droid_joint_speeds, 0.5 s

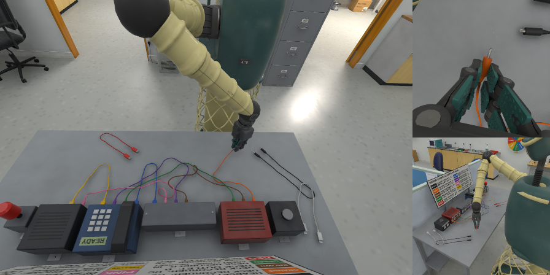R joints 114 17 42 130 -98 -45 -12, 480 -17 882, -1 0 -100, 88 48 0, 11. Torso joints 734. Base. Camera 1024 -234 1593, -64 7 -77, 3 100 6

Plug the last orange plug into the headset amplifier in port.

[-0.06, -0.05, 0.10, -0.19, 0.17, -0.05, 0.54, 1.00, 0.003, 0.000, 0.000, 0.000]
